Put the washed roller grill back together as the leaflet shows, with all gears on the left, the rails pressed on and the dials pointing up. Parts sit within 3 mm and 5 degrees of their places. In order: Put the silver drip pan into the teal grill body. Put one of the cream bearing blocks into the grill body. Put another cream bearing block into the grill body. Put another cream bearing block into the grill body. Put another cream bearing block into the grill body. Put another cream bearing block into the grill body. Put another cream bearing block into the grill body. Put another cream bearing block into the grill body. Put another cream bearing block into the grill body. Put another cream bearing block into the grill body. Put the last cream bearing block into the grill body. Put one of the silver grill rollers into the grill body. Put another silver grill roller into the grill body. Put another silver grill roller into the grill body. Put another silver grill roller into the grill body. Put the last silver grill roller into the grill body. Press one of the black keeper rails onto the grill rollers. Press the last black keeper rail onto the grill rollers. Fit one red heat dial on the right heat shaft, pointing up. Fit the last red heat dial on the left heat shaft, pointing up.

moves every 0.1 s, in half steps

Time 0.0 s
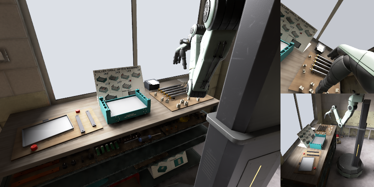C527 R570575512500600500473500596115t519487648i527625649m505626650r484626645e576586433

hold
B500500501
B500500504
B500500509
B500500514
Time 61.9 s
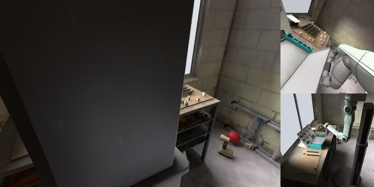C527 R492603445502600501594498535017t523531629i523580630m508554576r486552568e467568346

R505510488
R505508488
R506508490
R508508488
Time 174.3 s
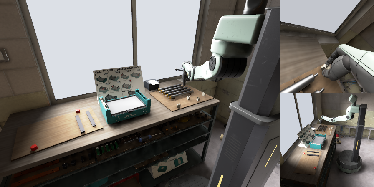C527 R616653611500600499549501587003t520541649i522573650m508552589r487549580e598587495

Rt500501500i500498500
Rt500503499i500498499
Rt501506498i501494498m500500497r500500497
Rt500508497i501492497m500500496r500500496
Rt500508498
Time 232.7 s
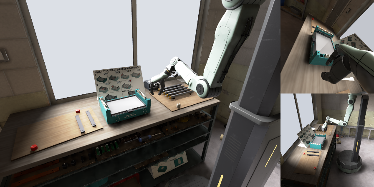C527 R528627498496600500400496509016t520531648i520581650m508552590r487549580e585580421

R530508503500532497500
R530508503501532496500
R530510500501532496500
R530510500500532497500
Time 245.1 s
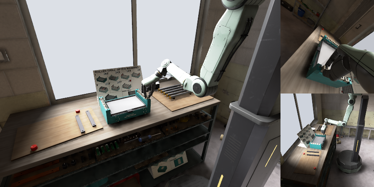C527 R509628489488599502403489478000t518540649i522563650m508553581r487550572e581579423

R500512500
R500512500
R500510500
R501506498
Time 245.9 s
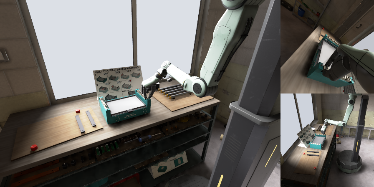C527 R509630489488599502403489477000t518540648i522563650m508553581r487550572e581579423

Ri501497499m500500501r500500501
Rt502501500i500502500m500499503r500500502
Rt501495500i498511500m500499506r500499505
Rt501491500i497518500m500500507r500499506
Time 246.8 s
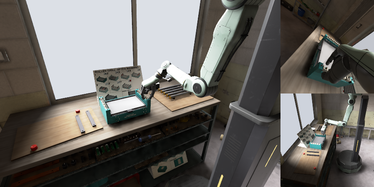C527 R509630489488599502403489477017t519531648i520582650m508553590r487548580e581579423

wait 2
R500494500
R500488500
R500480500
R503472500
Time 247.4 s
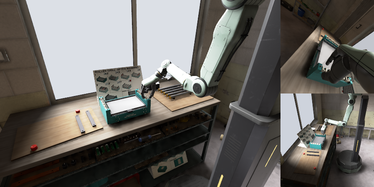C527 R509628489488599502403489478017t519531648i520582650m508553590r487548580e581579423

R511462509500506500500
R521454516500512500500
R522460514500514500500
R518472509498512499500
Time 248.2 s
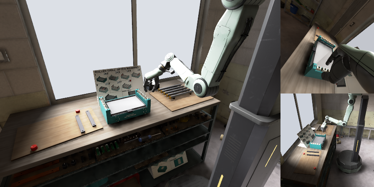C527 R514617492489599503401489487017t519531648i520582650m508553590r487548580e583580423

hold
Rt500495501i500506502m499500505
Rt500482503i501518503m498506527
Rt500467501i505532501m497533551
Rt500464498i509533498m501563550
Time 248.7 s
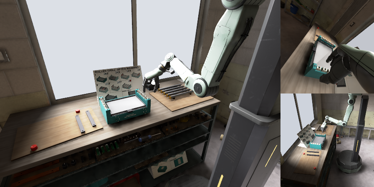C527 R514617492489599503401489487050t519512651i523603653m507561622r487548580e583580423

Rt500474496i506522496m503557528
Rt500488497i505511497m501539506
Ri502504499m501517500
hold
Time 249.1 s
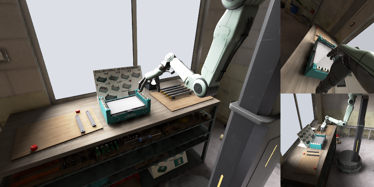C527 R514617492489599503401489487115t519488647i530626649m508624650r487548580e583580423

Rm500502500
hold
R502500501t500506502i500498501m500498500
R516500509500506503500t500510501i500495501m500495500
R531502522500516503500t500512501i500492501m500492500
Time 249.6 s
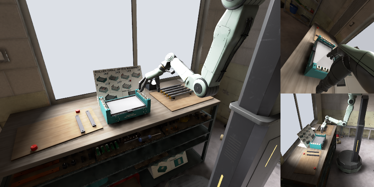C527 R515617493488599503401488489110t519493649i530621650m508623650r487548580e583580422

R549506535500524503500t500511500i500492500m500490500
R563508543500528503500t500509500i501495498m500490500
R569508545500532503500t500510500m500490500
R572508545500532503500t500510500i500496499m500490500
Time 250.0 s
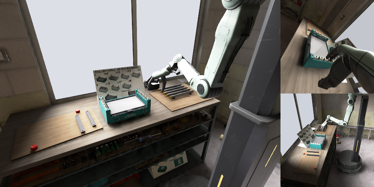C527 R528618503486599506402486510085t519507649i531611650m508610650r487548580e587580420

R570508543503532502500t500511500i500494500m500489500
R568508542502532501500t500509500i500491500m500489500
R568508542502532501500t500508500i500490500m500489500
R568510547502532501500t500508500i500489500m500490500
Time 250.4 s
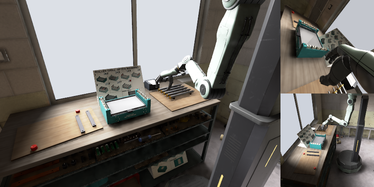C527 R544620513485598510407483534061t519519649i531601650m508596650r487548580e590581418

R568510547502532501500t500508500i500489500m500490500
R568508547500532503500t500509500i500489500m500489500
R570506546502532504500t500503500i500490500m500495500
R572506548502532501500t500503500i500494500m500495500
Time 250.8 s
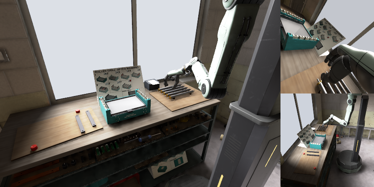C527 R559622524485598514419480555038t519528649i531587650m508584650r487548580e592581419

R570506546502532501500t500503500i500494500m500498500
R569506545502532501500t500504499i500498499m500498499r500500499
R567508544502532501500t500501500i500498500m500499500r500501500
R566508543502534501500t500501500r500500501
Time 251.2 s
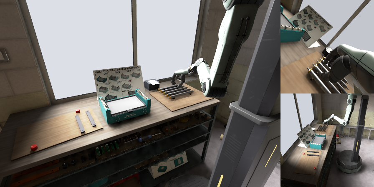C527 R575623535487598517436478573031t519531649i531582650m508581650r487548579e594580421

R566510543502534501500r500500501
R564512544503530502500
R554510539502524501500
R537508528500518500500
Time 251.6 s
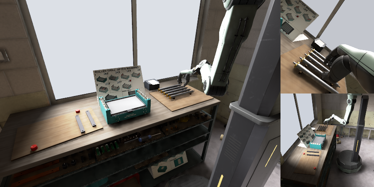C527 R589626545489597520454477586031t519531649i531581650m508581650r487548580e596579425

R517504513500510500500
hold
hold
hold
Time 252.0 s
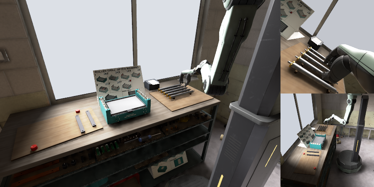C527 R591626547489597521458477588031t519531649i531581650m508581650r487548580e596579426

hold
R500502500
R500510500e500510497
R500524500e500526497
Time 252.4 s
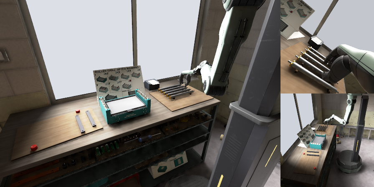C527 R591628547489597521458477588031t519531649i531581650m508581650r487548580e596580426

R500540500e500538497
R500550500e500542497
R500550500e500542497
R500544500e498542499
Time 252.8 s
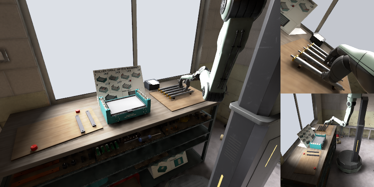C527 R591639547489597521458477588031t519531649i531581650m508581650r487548580e596589426

R500538500e498542499
R500530500e498542499
R500516500
hold
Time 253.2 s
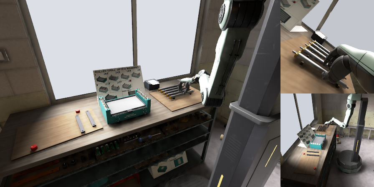C527 R591644547489597521458477588031t519531649i531581650m508581650r487548580e596597426

hold
R500502500
hold
hold
R500504500
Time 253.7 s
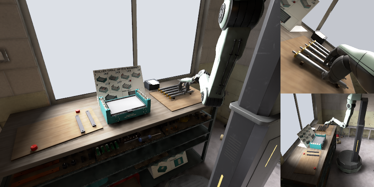C527 R591644547489597521458477588031t519531649i531581650m508581650r487548580e596596426

R499510502
R500514503
R500518503
R499520502
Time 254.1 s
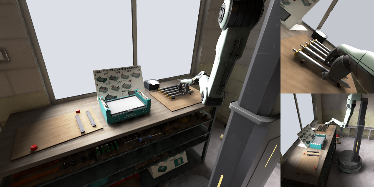C527 R591648547489597521458477588031t519531649i531581650m508581650r487548580e596596426

R498520503
R498518503
R498518503
R498516503
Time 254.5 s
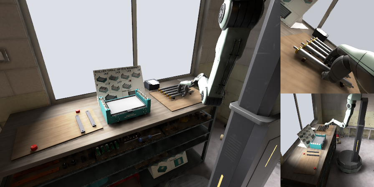C527 R591652548489597521458477588031t519531649i531581650m508581650r487548580e596596427

R498512503
Rm500501500
R500506500
Rt500499500m500503501
hold
Rt500501500i500499500m500501501
R499506502t500504500i500495500m500497501
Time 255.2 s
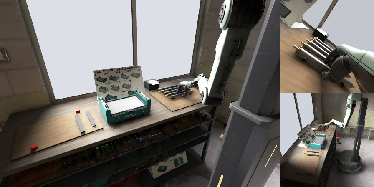C527 R591653548489597521458476588030t519532649i531581650m508579650r487548580e596596427

R498506503t500505500i500494500m500496500
Rt500505500i500494500m500495500
Rt500504500i500494500m500495500
Rt500499500i500494500m500496500
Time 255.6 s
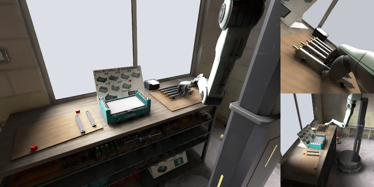C527 R590653549489597521458476588019t519536649i531574650m508574650r487548580e596596428

Rt500502499i500498499m500500499
R500506500t501510497i499496498m500497498r500500498
Rt502518496i499494498m500495498r500500496
Rt502520494i498492497m500493497
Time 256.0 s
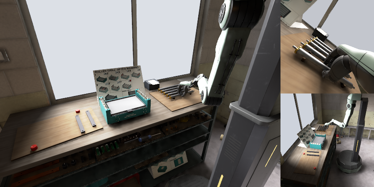C527 R591653549489597521458476588017t520537649i531573650m508573649r487548578e596596428

Rr500500496
Ri498491497m499492497r500500497
Rr500500497
Rr500500497
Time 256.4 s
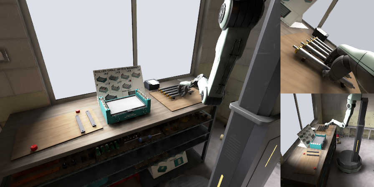C527 R590653549489597522458476588016t519538648i530573650m508573649r487548574e596596428

hold
Ri499491497r500501497
R500502500
R500500500r500501497
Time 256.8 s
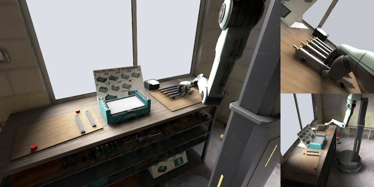C527 R590653549489597521458476588016t519538648i530573650m508573649r487549570e596596428

R500496500
R501490498r500501498
R501484498
R500482497r499502499
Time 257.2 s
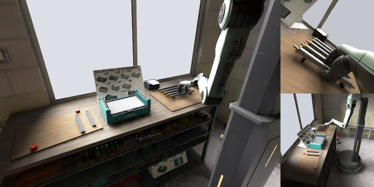C527 R591651549489597521458477588016t519538648i531573650m508573649r487550568e596596427

R498482499
R500484500
R500484500
R500488500
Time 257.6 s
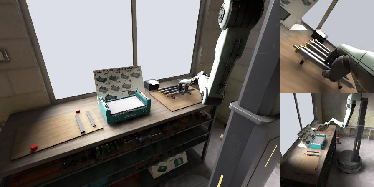C527 R590648548490597521458477588016t519538648i531573650m508573649r486552567e596596427

R502492501
hold
hold
hold
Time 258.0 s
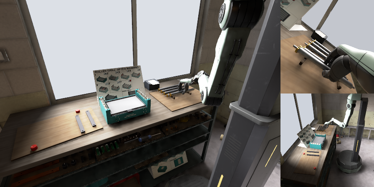C527 R591647548489597521458477588016t519538648i531573650m508573649r486552567e596596427

R496488499
R492474497
R486462495
R478456493
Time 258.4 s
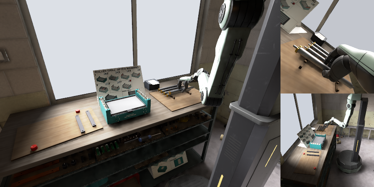C527 R588640548490597521458477588016t519538648i531573650m508573649r486552567e596596426

R460452490
R445452483502500501500
R436456479
R431460478
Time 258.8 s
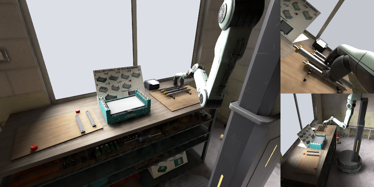C527 R576630544489597522458476588016t519538648i531573650m508573649r486552567e593597422

R430460479500500500500
R429460481
R427460480502500501500
R426464478t501517495
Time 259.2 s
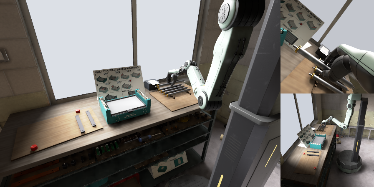C527 R560622539490597522459475588016t519538648i531573650m508573649r486552567e590598419

R424474474
R423482472
R422490470
R419494471502500501500
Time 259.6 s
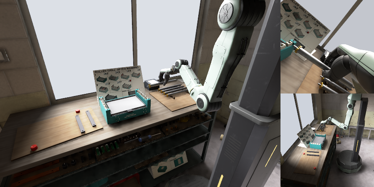C527 R542618533490597523459475588016t519538648i530573650m508573649r486552567e588598416

R417498470
R417500470
R415498473
R412498473
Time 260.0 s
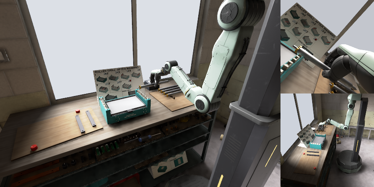C527 R523618526490597523459475588016t519538648i530573650m508573649r486552567e585598415

R411500475
R410502476
R412500473502500501500
R413496472
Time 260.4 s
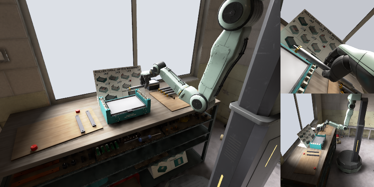C527 R503619520490597524459474588016t519538648i530573650m508573649r486552567e580598417

R416494471
R419496471
R418498472
R415500473
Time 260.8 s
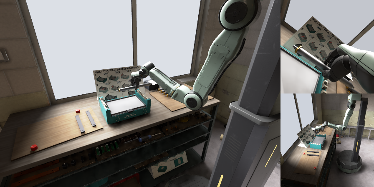C527 R484618514490597524459474588016t519538648i530573650m508573649r486552567e572596420

R415498473
R418500472502498501500
R427506474
R434512477
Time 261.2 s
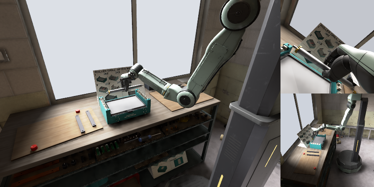C527 R467619508490596525459473587016t519538648i530573650m508573649r486552567e562593422

R449518484
R464524490500500500500
R478526493
R488520496
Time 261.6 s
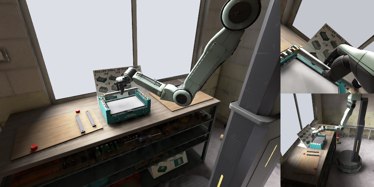C527 R459625505490596525459473587016t519538648i530573650m508573649r486552567e557591423

R497516498
R500510500
hold
R500500500
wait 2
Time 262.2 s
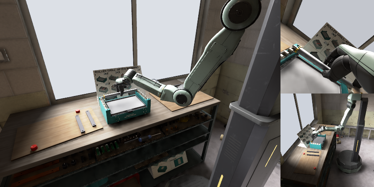C527 R459627505490596525459473587016t519538648i530573650m508573649r486552567e557591423

hold
R501504498
R501508498500502500500
R500506500
hold
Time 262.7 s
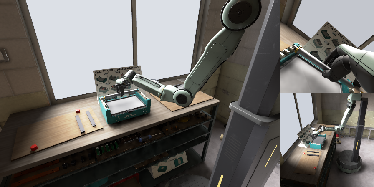C527 R459629505490596525460473588016t519538648i530573650m508573649r486552567e557591422

hold
hold
R500500500
R500504500
R501508498
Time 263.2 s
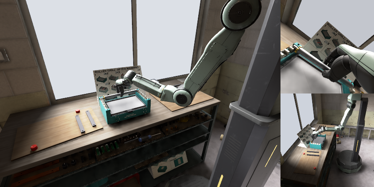C527 R459629505490596525460473588016t519538648i530573650m508573649r486552567e557591422

R501510498
R501508498
R500506500
R500506500
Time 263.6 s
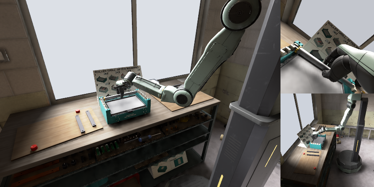C527 R459631505490596525460473588016t519538648i530573650m508573649r486552567e557591422

R500504500
R501502498
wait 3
R500500500t501509498i500495499m500496499
Rt500501500i500499500m500499500
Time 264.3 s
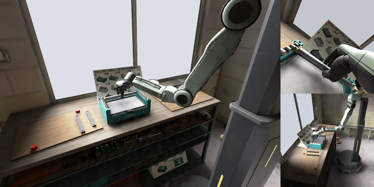C527 R459632505490596525460473588017t519537648i531573650m508573649r486552567e557592422

Rt500499500i500501500m500501500
hold
R500500500501500498500t500500499i500501500m500501500
Rt500499500i500501500m500501500
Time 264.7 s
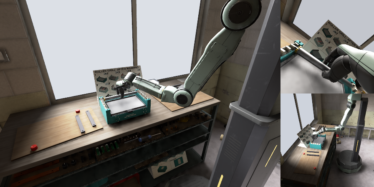C527 R459632505490596525460473587020t519535649i531574650m508575650r486552567e557591422

Rt500496500i500505500m500505500r500500501
Rt500495500i500506500m500506500r500498505
Rt500497500r500499506
Rr500499506
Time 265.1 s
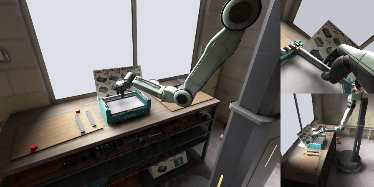C527 R459632505490596525460473587030t519531649i531580650m508581650r486550571e557591422

Rr501499506
Rr501499505
Rr500498504
hold
